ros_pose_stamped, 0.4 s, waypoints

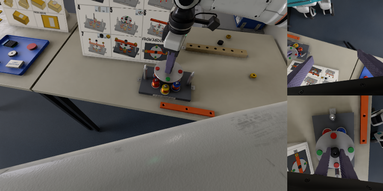R 460 -201 114, 0 0 -100, -79 61 0, 25. L 397 190 482, 0 0 -100, 0 100 0, 128. Base. Head -14 60. Camera 135 -16 511, 49 -12 -87, -24 -97 0
right_pose: {position: {x: 0.4600, y: -0.2015, z: 0.1144}, orientation: {x: -0.443, y: 0.896, z: -0.002, w: 0.001}}
right_gripper: {position: 0.0248}
left_pose: {position: {x: 0.3972, y: 0.1899, z: 0.4817}, orientation: {x: -0.001, y: 1.000, z: -0.001, w: 0.000}}
left_gripper: {position: 0.1280}
base: {forward: 0.0000, left: 0.0000, turn_left: 0.000}
head: {pan: -0.237, tilt: 1.047}

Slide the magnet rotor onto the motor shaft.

right_pose: {position: {x: 0.4589, y: -0.2013, z: 0.0881}, orientation: {x: -0.443, y: 0.896, z: 0.001, w: -0.002}}
right_gripper: {position: 0.0000}
left_pose: {position: {x: 0.3974, y: 0.1902, z: 0.4818}, orientation: {x: -0.001, y: 1.000, z: -0.001, w: 0.000}}
base: {forward: 0.0000, left: 0.0001, turn_left: 0.000}
head: {pan: -0.228, tilt: 1.041}
